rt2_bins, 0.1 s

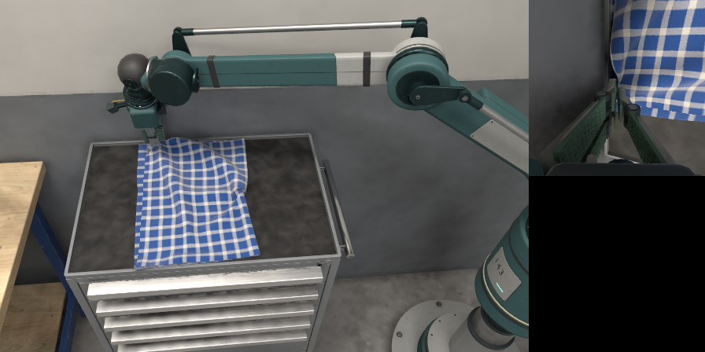R 1144 -408 44, 0 -24 -97, -2 97 -24, 2. Camera 963 621 1014, -10 -66 -74, -99 11 4

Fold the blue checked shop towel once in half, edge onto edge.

0 132 130 126 128 128 128 255
